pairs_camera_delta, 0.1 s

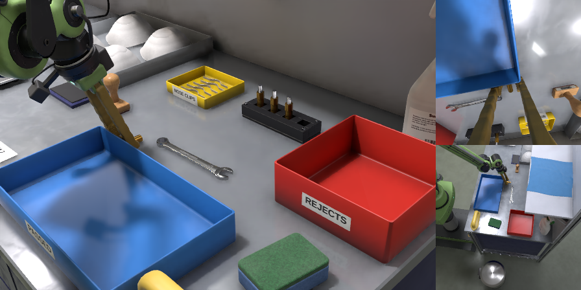R -165 -11 914, 29 69 67, -67 -36 65, 30. Camera 482, -6 -85 -52

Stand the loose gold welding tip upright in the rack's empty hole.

position x=+1 y=+2 z=+2
